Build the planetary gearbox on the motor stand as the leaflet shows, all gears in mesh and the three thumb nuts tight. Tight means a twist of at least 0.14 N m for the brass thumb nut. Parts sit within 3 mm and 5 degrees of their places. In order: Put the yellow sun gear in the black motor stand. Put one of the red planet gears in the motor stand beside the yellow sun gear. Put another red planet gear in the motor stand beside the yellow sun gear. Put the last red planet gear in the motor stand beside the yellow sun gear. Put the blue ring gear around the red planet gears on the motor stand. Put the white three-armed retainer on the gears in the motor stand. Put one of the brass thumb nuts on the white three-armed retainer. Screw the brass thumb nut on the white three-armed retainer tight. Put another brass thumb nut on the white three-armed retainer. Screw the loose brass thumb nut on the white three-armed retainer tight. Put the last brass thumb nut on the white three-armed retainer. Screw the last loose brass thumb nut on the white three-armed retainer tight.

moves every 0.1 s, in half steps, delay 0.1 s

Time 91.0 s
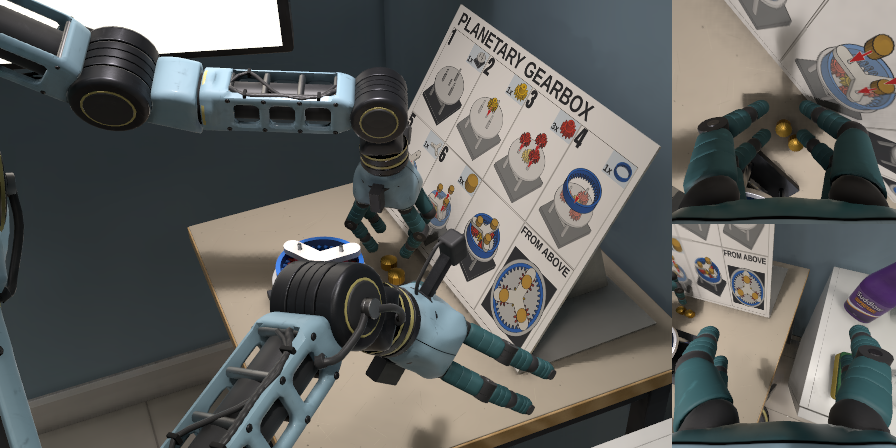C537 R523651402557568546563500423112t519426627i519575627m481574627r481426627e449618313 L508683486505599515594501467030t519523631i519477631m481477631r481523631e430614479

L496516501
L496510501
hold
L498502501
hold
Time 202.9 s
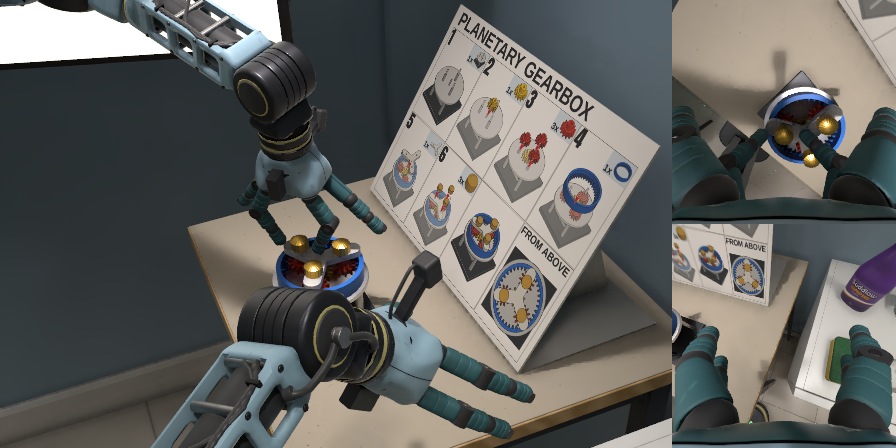C537 R517651395556568547565500424112t519426627i519575627m481574627r481426627e445617305 L480665469505599513592500461112t519592615i519408615m481474631r481525631e417588504

Lr500498500
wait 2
L494498502500470500500r500499501
L490498503498438501500r500500501
L484498502496400501500r500501501
L480500502494376500500r500501500e501514496
L479500498494360500500r500502499e496514499
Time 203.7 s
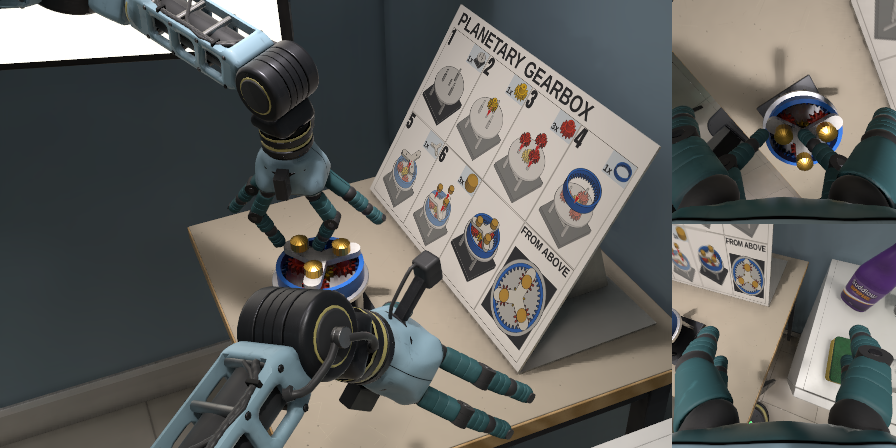C537 R517651395556568547565500424112t519426627i519575627m481574627r481426627e445617305 L479665470501599513599500486112t519592615i519408615m481474631r481524632e417590504

L478500496495354497500r500501499
L479500491496350499500
L480500487498350499500
L485500484499350498500
L488500480500350500500e495520495
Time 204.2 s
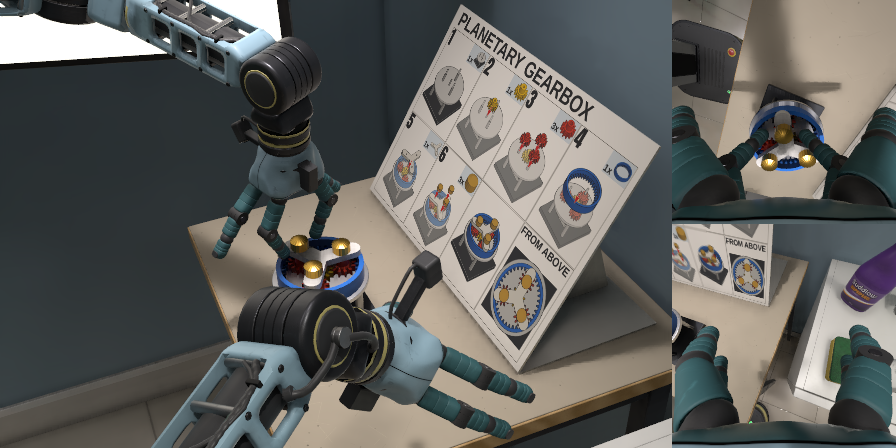C537 R517651395556568547565500424112t519426627i519575627m481574627r481426627e445618305 L476665468493600506565501576112t519592615i519408615m481474631r481526631e415593504

L492500479500350500500e495518495
L496498478500350500500e495518495
L502498479500350500500e495518495
L507500479500350500500
L512500482498350501500
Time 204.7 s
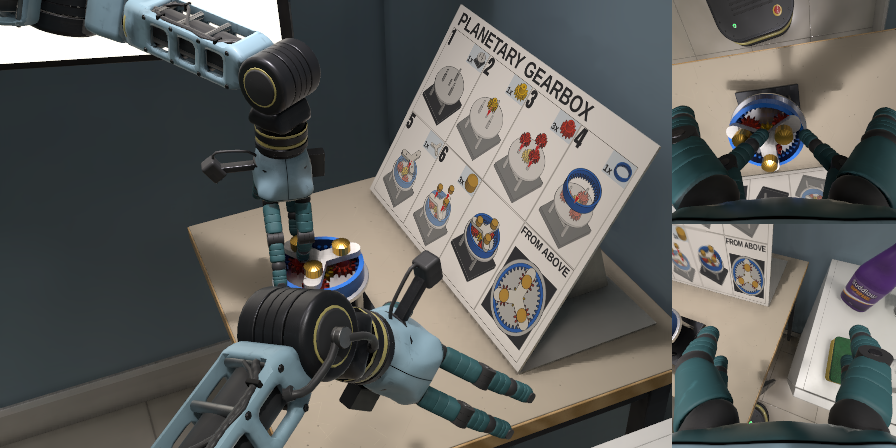C537 R517651395556568547565500424112t519426627i519575627m481574627r481426627e445617305 L475665464492600497468500595112t519592615i519408615m481474631r481526631e413597504

L515500485498350499500
L516498489499350498500
L517498495500350500500
L518498499500350500500e494518493
L520500503500350500500e494516493
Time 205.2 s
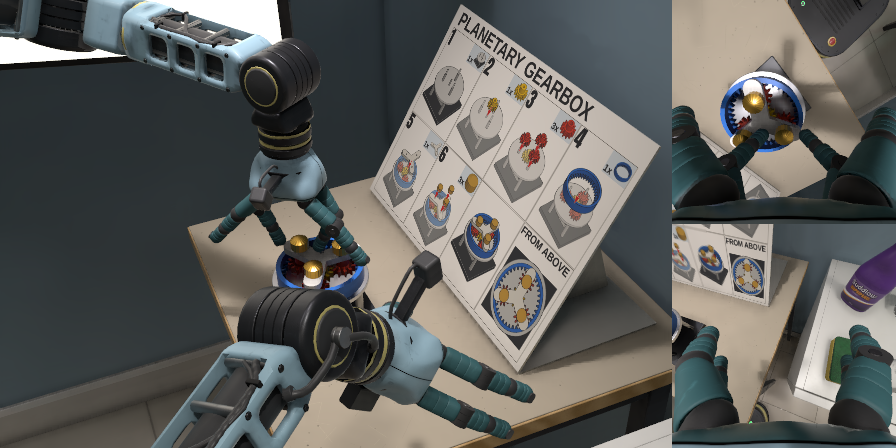C537 R517651395556568547565500424112t519426627i519575627m481574627r481426627e445617305 L478665461498600491402500521112t519592615i519408615m481474631r481526631e412602502

L519500507499350498500e494516493
L517498510499350498500e493518491
L512498513499350498500e493520491
L511498518502350499500e495520489
L505500519502350499500e495522489
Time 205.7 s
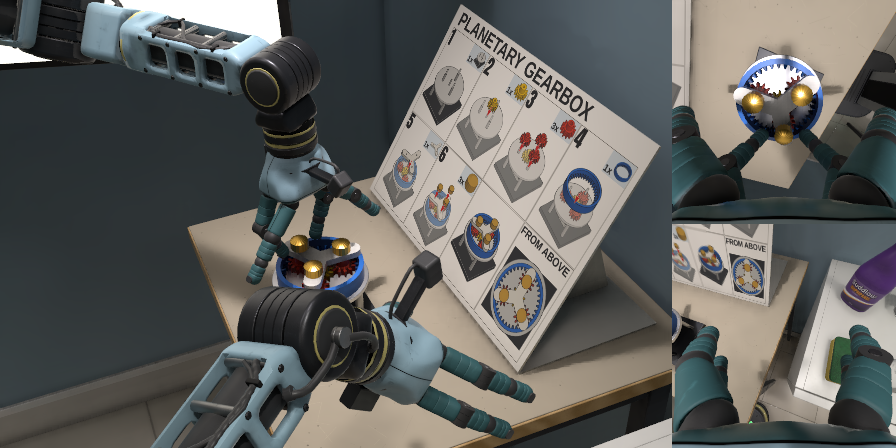C537 R517651395556568547565500424112t519426627i519575627m481574627r481426627e445617305 L482665463507600494433500426112t519592615i519408615m481474631r481526631e411605501

L502500522502350499500e494522487
L498500521499350498500e492524488
L494498523501354498500e494524485
L491500519502366499500e494522485
L490500515502388499500
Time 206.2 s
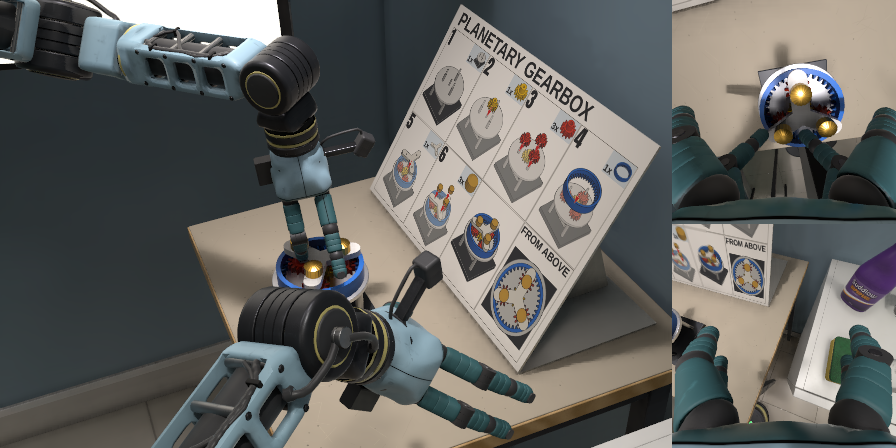C537 R517651395556568547565500424112t519426627i519575627m481574627r481426627e445617305 L483665467508600503529500404112t519592615i519408615m481474631r481526631e409610498

L492500509500424500500
hold
hold
hold
hold
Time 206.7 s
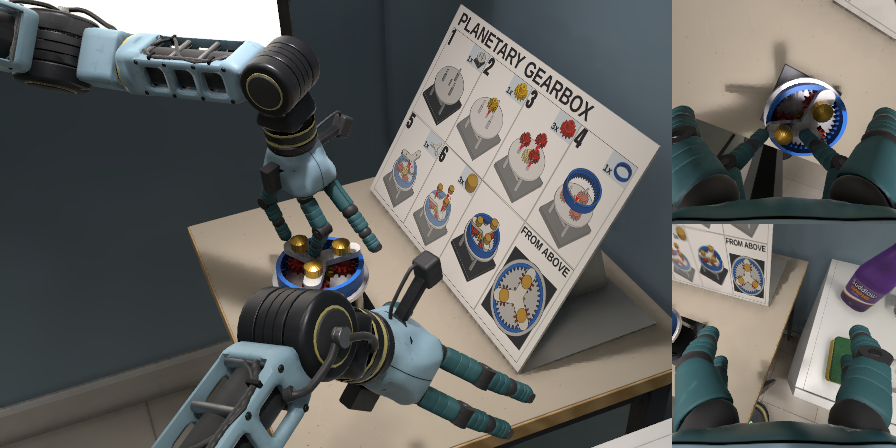C537 R517651395556568547565500424112t519426627i519575627m481574627r481426627e445618305 L482665469506600507573500431112t519592615i519408615m481474631r481526631e409613496

hold
Lm500507501r500494502
Lm500515496r500485496
hold
Lm500514495r500486495
Lm500514495r500486495
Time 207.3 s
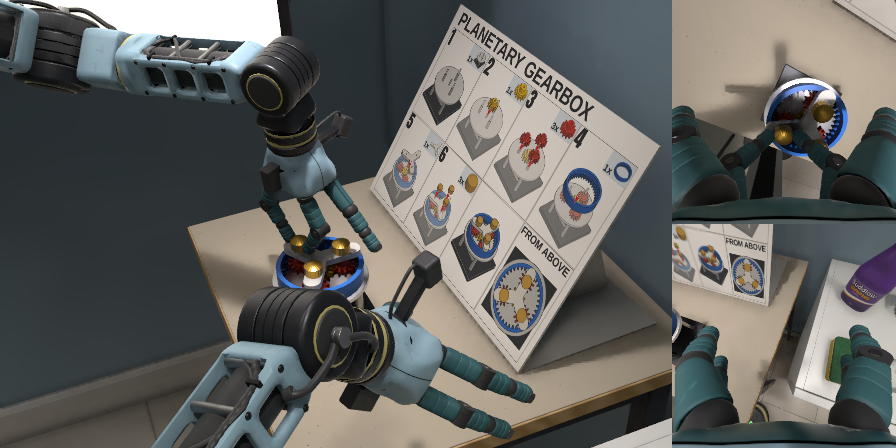C537 R517651395556568547565500424112t519426627i519575627m481574627r481426627e445618305 L482665469506600507573500431112t519592615i519408615m481483630r481517630e409613496

L496498501m500514495r500486495
hold
hold
hold
L499498498500528500500
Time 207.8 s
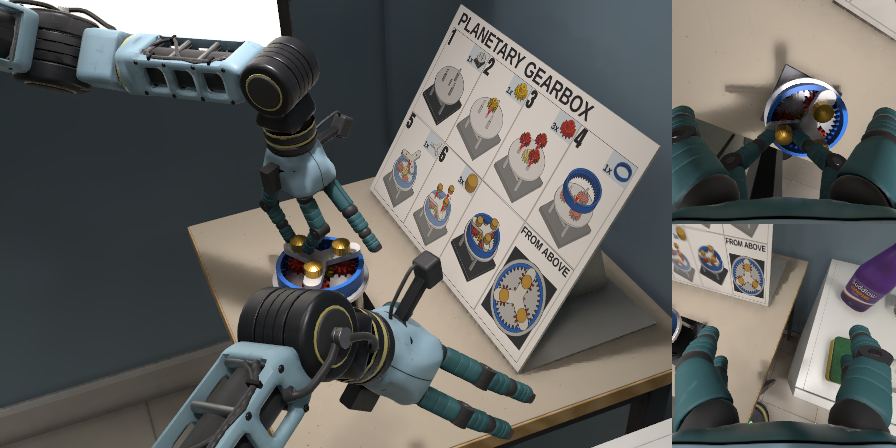C537 R517651395556568547565500424112t519426627i519575627m481574627r481426627e445618305 L482665469506600507573500431112t519592615i519408615m481483630r481516630e408613496

L502498493500560500500
L505498488500600500500
L503498482500624500500e508476514
L500498479500640500500e507472517
L498498478500646500500e507472517
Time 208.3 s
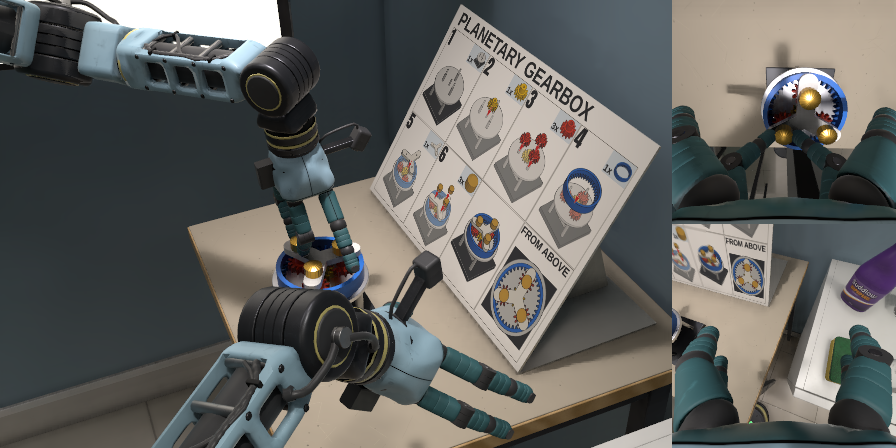C537 R517651395556568547565500424112t519426627i519575627m481574627r481426627e445617305 L483665467508600503528501404112t519592615i519408615m481484630r481516630e409611498

L492498479498648501500e506476515
L488498480498648501500e506478513
L485498484498648501500e505478511
L481498485498648501500e507478510
L480498489498648501500
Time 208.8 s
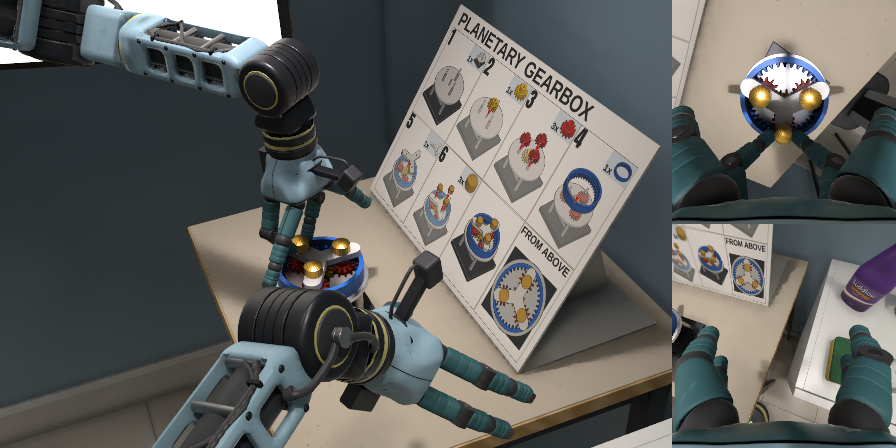C537 R517651395556568547565500424112t519426627i519575627m481574627r481426627e445617305 L482665463507600495433501426112t519592615i519408615m481483630r481515630e410606501

L477498492500648500500
L476498496500648500500
L475498501500648500500
L476498505498648501500
L477498509501648502500e510476505
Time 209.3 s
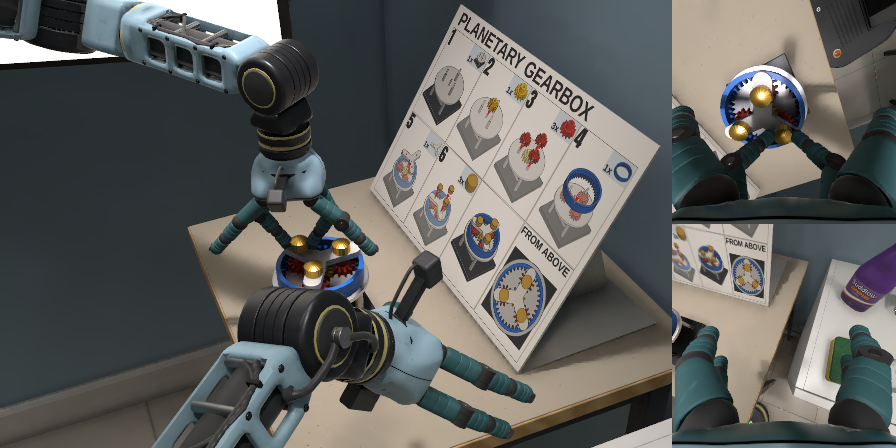C537 R517651395556568547565500424112t519426627i519575627m481574627r481426627e445618305 L478665462499600492402501519112t519592615i519408615m481483630r481515630e411602502

L481500514501648502500e511474503
L484500515501648502500e511474503
L487498518500648500500e511476503
L491498519500648500500
L496498522500648500500
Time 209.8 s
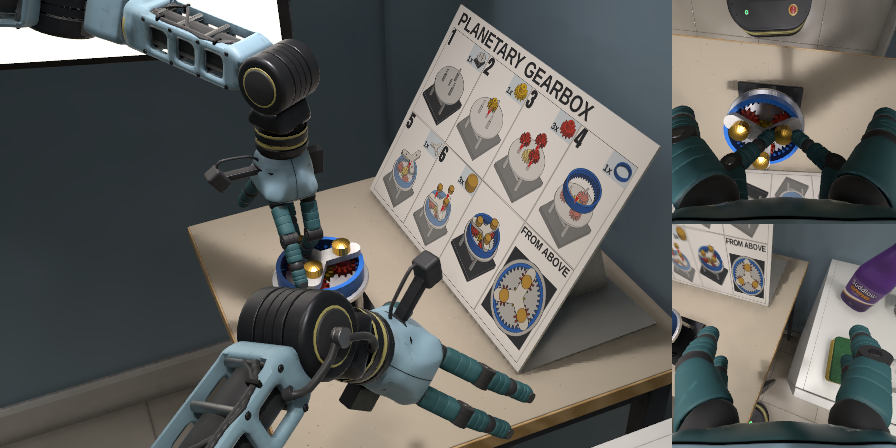C537 R517651395556568547565500424112t519426627i519575627m481574627r481426627e445617305 L475665464492600497465501594112t519592615i519408615m481483630r481515630e413597504

L500498523501648502500
L504498522501648502500
L507498519502648499500
L511498518502648499500e509476502
L512498513500648500500e509476502
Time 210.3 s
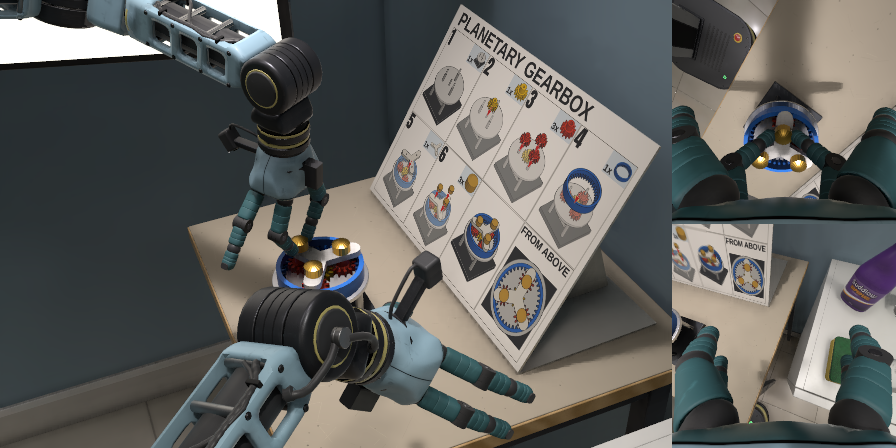C537 R517651395556568547565500424112t519426627i519575627m481574627r481426627e445617305 L476665468493600505562501578112t519592615i519408615m481483630r481515630e414594504

L515498510500648500500e509476502
L516498506500646500500
L515498502499632498500
L513498501499612498500
L508498500499576498500
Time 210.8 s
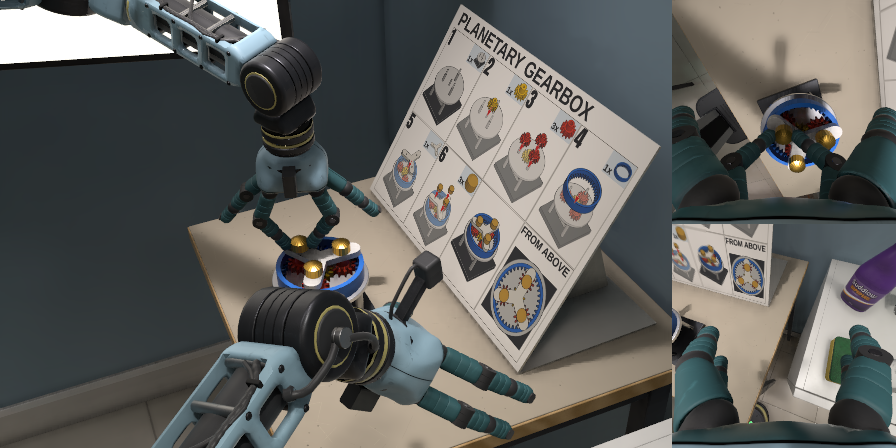C537 R517651395556568547565500424112t519426627i519575627m481574627r481426627e445617305 L479665470500600509600501492112t519592615i519408615m481484630r481515630e416590504

hold
hold
hold
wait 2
Lm500492500r500508500
Lm500493499r500507499
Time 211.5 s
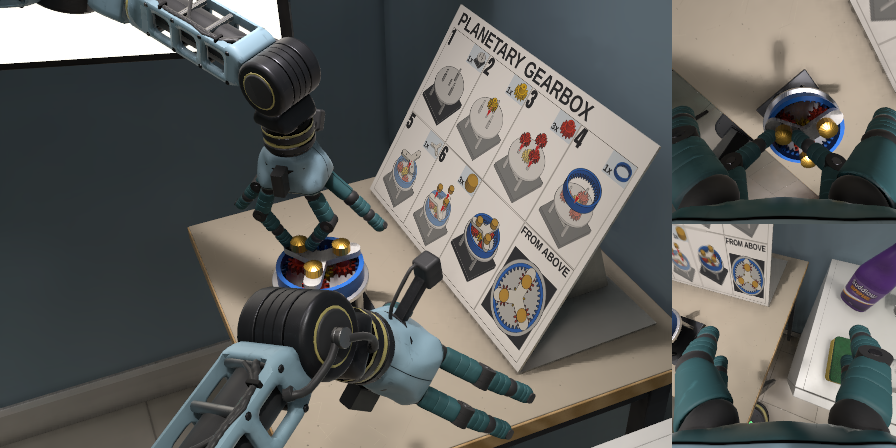C537 R517651395556568547565500424112t519426627i519575627m481574627r481426627e445617305 L480665470503600508594500467112t519592615i519408615m481484630r481515630e416589505

Lr500506498
Lm500491500r500508500
Lm500495501r500505501
Lm500498501r500503502
Lm500500501r500501502
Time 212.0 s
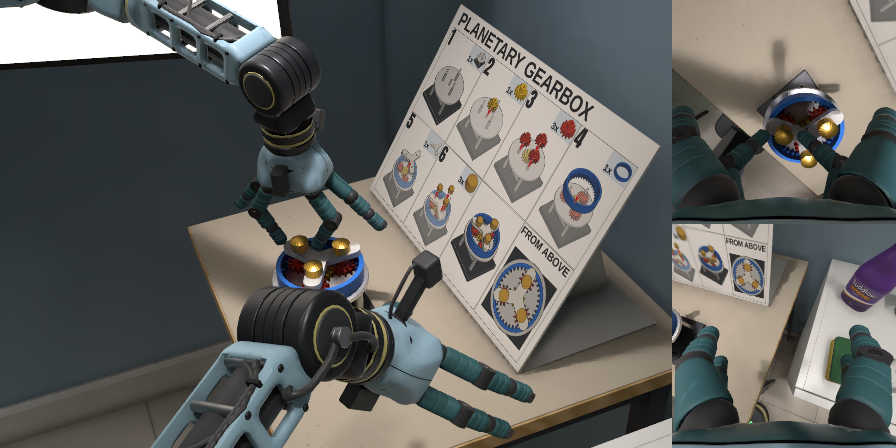C537 R517651395556568547565500424112t519426627i519575627m481574627r481426627e445617305 L480665470503600508595500467112t519592615i519408615m481474630r481525629e416589505

Lm500501501
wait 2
L492498502500468500500
L486496502500434500500
L482496501500394500500
L477496498500368500500e499510498
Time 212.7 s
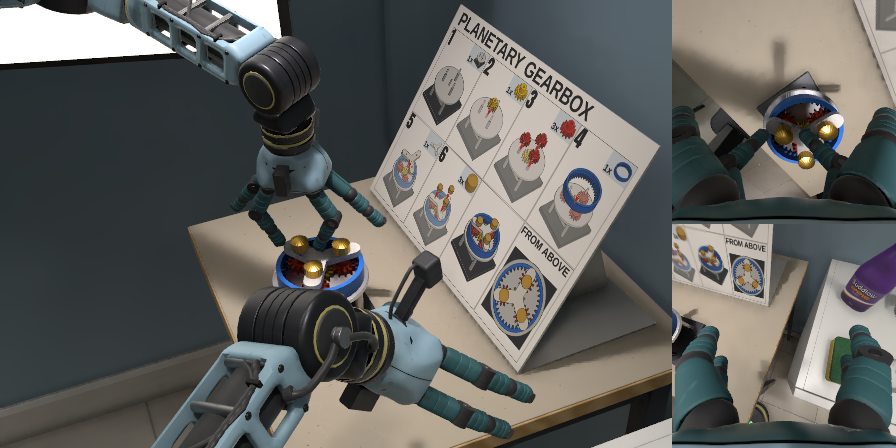C537 R517651395556568547565500424112t519426627i519575627m481574627r481426627e445617305 L480665470501600509598500480112t519592615i519408615m481474631r481526631e416590505

L476498495500350500500e499512496
L476500490501344502500e497512497
L479500485501342502500
L482500482501340502500
L488500479500340500500
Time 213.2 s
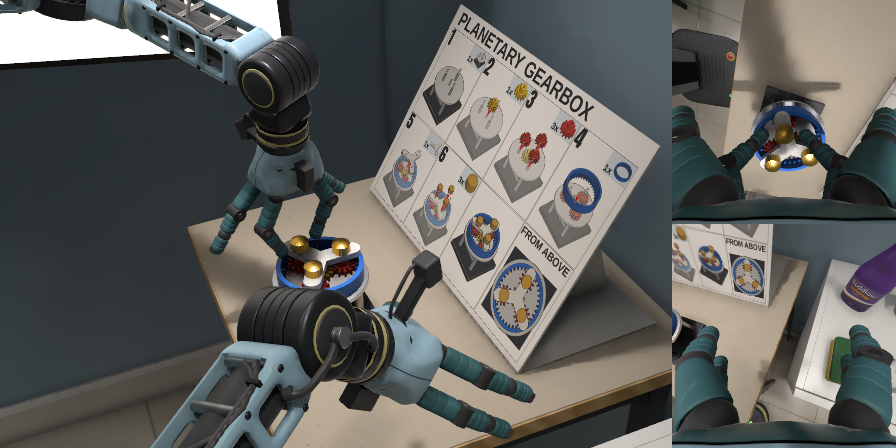C537 R517651395556568547565500424112t519426627i519575627m481574627r481426627e445617305 L476664469494600506571500571112t519592615i519408615m481474631r481526631e415592505

L491500477500340500500
L497500476500342500500
L502500477500342500500e495520495
L507498479500340500500
L512498482500340500500
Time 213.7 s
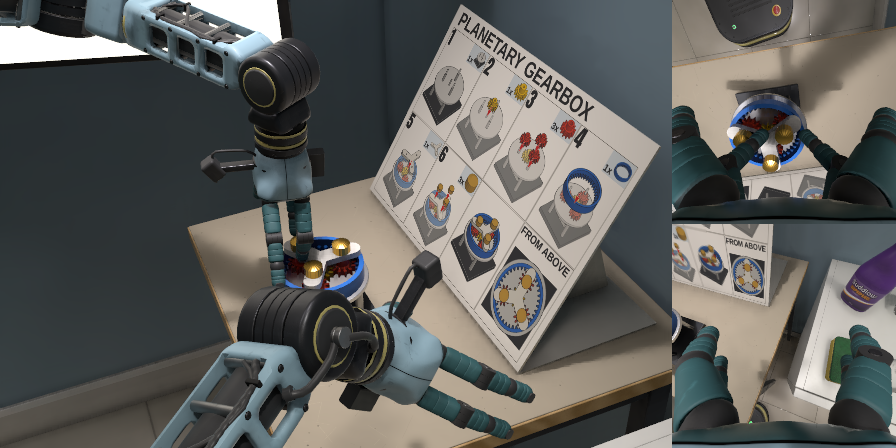C537 R517651395556568547565500424112t519426627i519575627m481574627r481426627e445617305 L475665464492600497469500595112t519592615i519408615m481475631r481526631e413597503

L515498487500340500500
L518500491499340498500
L520500496499340498500e492520494
L520500498499340498500e492518494
L520498505499342498500e494516493
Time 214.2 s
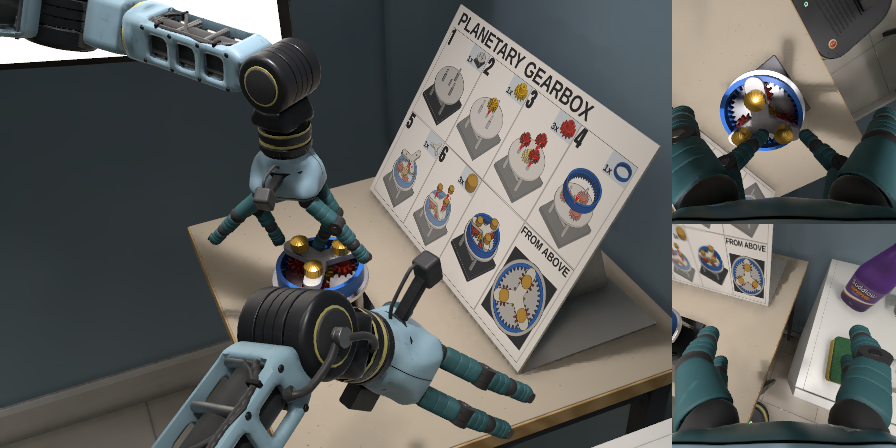C537 R517651395556568547565500424112t519426627i519575627m481574627r481426627e445618305 L478665462499600492401500515112t519592615i519408615m481475631r481526631e412602502

L519500509499342498500e493520491
L516498514499342498500e493522491
L513500517499340498500e493522490
L508498521499340498500e493522490
L504498522499340498500e492522488
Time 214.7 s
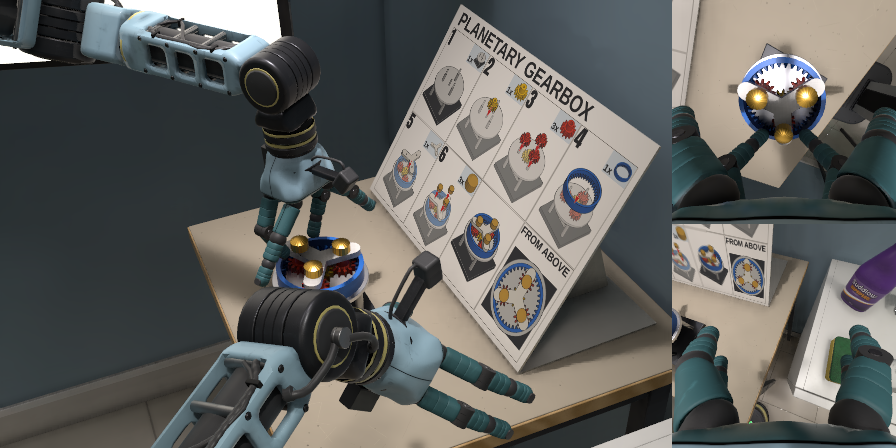C537 R517651395556568547565500424112t519426627i519575627m481574627r481426627e445617305 L482664463507600495442500419112t519592615i519408615m481475631r481526631e411605501

L498500523502340499500e494524485
L494500523502344499500e495526483
L491500521502358499500e496524485
L490500517502380499500e496520487
L491500511502420499500
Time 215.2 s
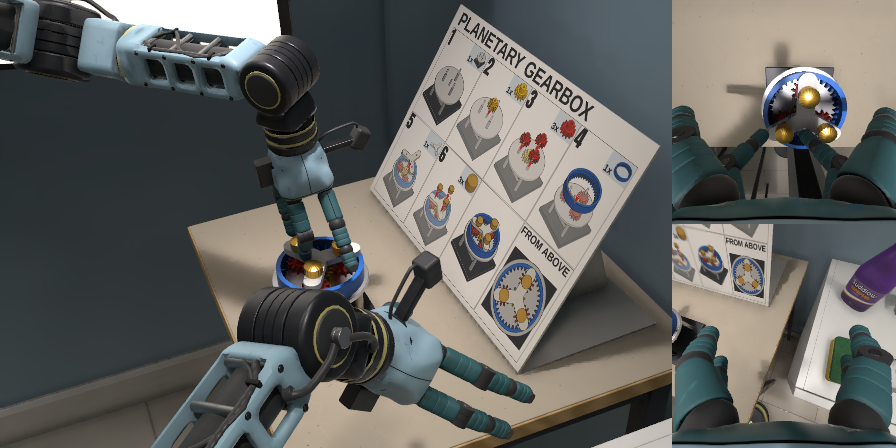C537 R517651395556568547565500424112t519426627i519575627m481574627r481426627e445617305 L482665468508600504544500410112t519592615i519408615m481475631r481526631e409610498

L495500505502456499500
hold
hold
hold
hold
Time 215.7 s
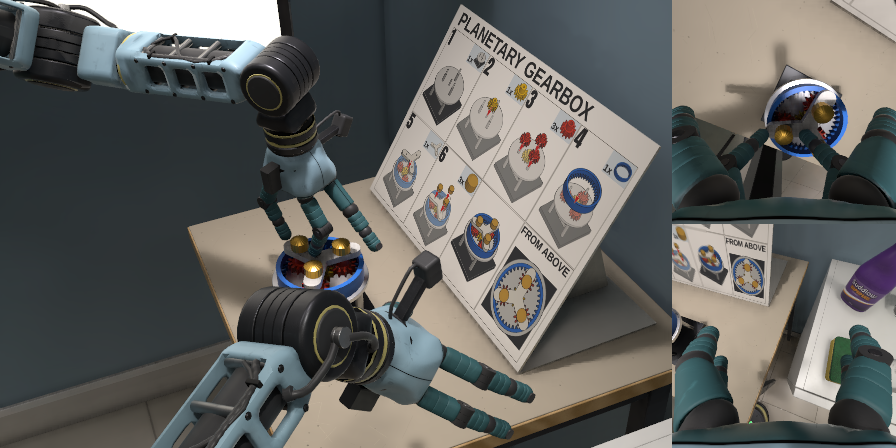C537 R517651395556568547565500424112t519426627i519575627m481574627r481426627e445618305 L482665469506600507573501432112t519592615i519408615m481475631r481526631e409612497

Lm500506502r500494502
Lm500515496r500485496
hold
Lm500514495r500486495
Lm500514495r500486495
Lm500514495r500486495
hold
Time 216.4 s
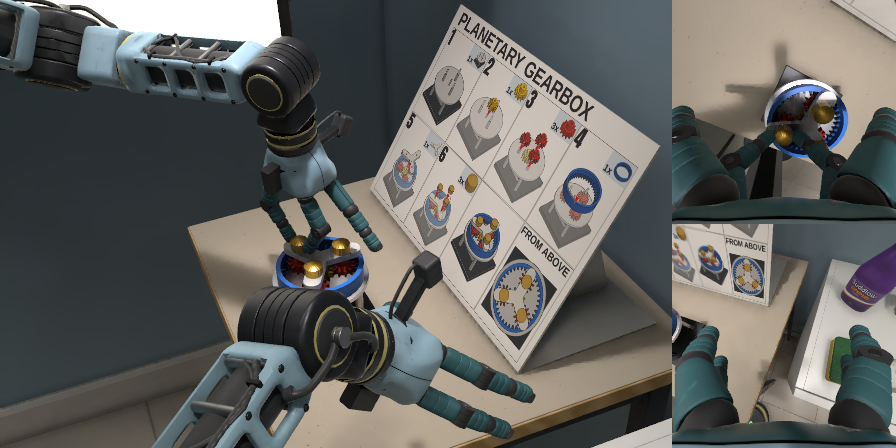C537 R517651395556568547565500424112t519426627i519575627m481574627r481426627e445618305 L482665469506600508573501432112t519592615i519408615m481483630r481517630e409612497

L496498499
hold
hold
hold
L499498496498530501500
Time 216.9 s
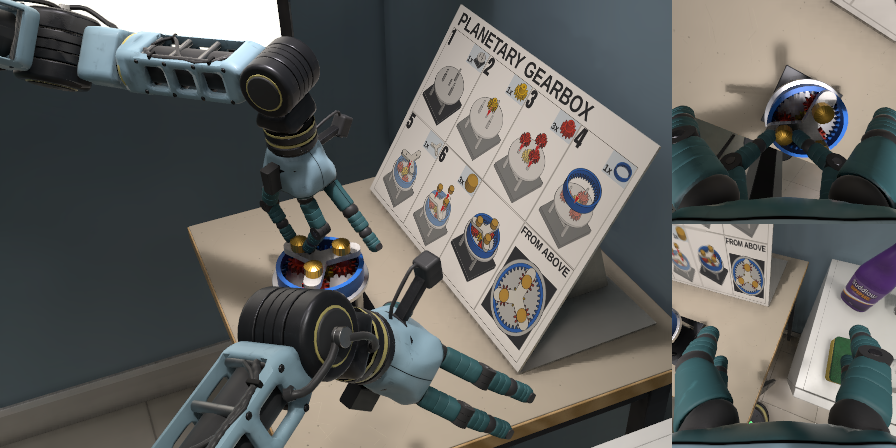C537 R517651395556568547565500424112t519426627i519575627m481574627r481426627e445618305 L482665469506600508573501432112t519592615i519408615m481484630r481516630e409612497

L502498493498562501500
L505498488500600500500
L506498484499624498500
L503498480499640498500e506474515
L498498480498646501500e509472516
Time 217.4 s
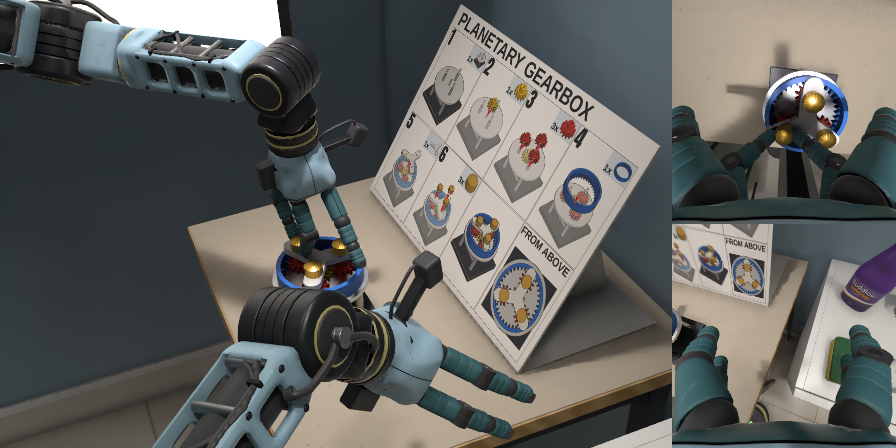C537 R517651395556568547565500424112t519426627i519575627m481574627r481426627e445618305 L483665467508600504538501407112t519592615i519408615m481484630r481517630e409610498

L494498479500648500500e508472514
L490498480500648500500e508476512
L487498483500648500500e507478510
L484496486498648501500e507478509
L480498489498648501500e509480508
